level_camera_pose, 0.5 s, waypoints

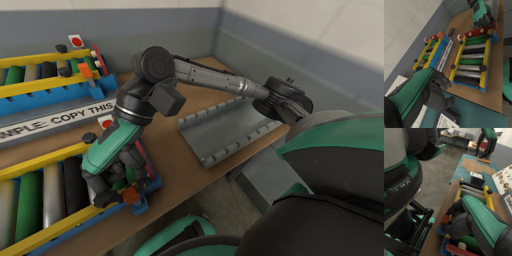R -91 279 72, 22 91 -35, -86 1 -51, 9, tips 16 30 124, 16 63 126, 7 45 63, -10 43 56, -22 42 50. L -459 181 -79, 0 100 0, -23 0 -97, 24, tips 15 -27 124, 21 -66 125, 4 -66 125, -13 -67 122, -28 -69 110. Base. Head -32 42. Camera 1246, 7 77 64, 100 -9 0
R477570268522591465414501449009t500500500i500500500m500500500r500500500l500500500 L385545230500600500477500403024t500500500i500500500m500500500r500500500l500500500 B500500500 E500500

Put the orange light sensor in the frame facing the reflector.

R477571268522591465414501449000t503523492i503479492 Li500499501
